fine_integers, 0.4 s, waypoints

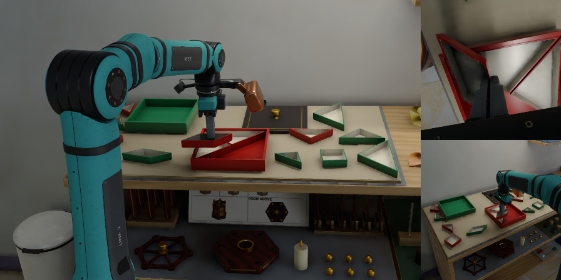R 660 44 890, 0 1 -100, 94 33 0, 2. Camera -607 -611 1556, 80 42 -43, 43 -90 -6
65958,4382,89007,-18166,-25565,-88,182

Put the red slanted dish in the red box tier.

64638,-249,87950,-18670,-25327,6,31
